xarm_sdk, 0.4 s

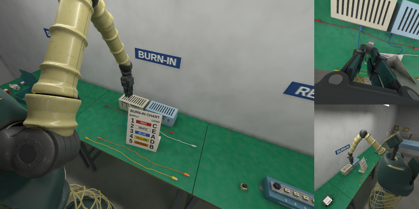R 731 -263 285, 0 -1 -100, -37 -93 1, 15. Base. Camera -126 -536 945, 76 4 -65, 10 -99 5
arm.set_servo_cartesian([731.0, -263.1, 285.2, 179.6, 0.1, -21.9])
arm.set_gripper_position(113)
base.move(0.0, 0.0, 0.0)

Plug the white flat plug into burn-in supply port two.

arm.set_servo_cartesian([747.2, -211.5, 198.8, 180.1, -0.1, -18.6])
arm.set_gripper_position(0)
base.move(0.2, 0.0, 0.0)
